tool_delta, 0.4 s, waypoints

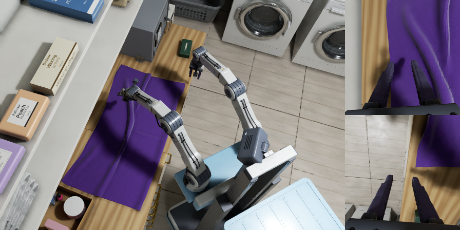R 286 1865 1282, 2 100 7, -96 0 27, 40. L -137 1865 1122, -30 85 43, 90 40 -17, 36. Camera 2822, 7 88 47, 100 -8 0

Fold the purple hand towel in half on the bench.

R500500500 L358539408471475501500
